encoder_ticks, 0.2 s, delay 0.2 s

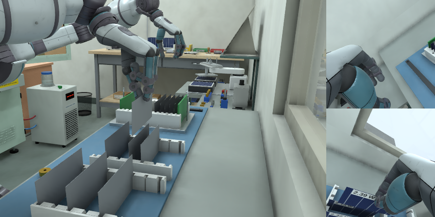R joints 152 56 -99 112 -114 87 -102, 779 -273 194, 10 -3 -99, 92 -38 11, 0, tips 21 50 153, 25 66 155, 9 55 79. L joints 151 65 -95 94 92 -71 16, 799 390 226, -1 0 -100, -97 26 1, 41, tips 22 -27 153, 30 -89 155, 6 -88 155. Torso joints 280. Base. Camera 885 -949 351, -8 96 -27, 100 9 2
3776,2681,926,3323,751,3034,887,0,21,50,153,25,66,155,9,55,79,3769,2783,965,3123,3097,1237,2234,41,22,-27,153,30,-89,155,6,-88,155,280,0,0,2048

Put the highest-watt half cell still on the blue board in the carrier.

3769,2562,937,3324,768,3084,996,1,22,59,150,27,57,152,9,55,79,3769,2784,965,3124,3097,1238,2234,41,22,-27,153,30,-89,155,6,-89,155,281,0,0,2048
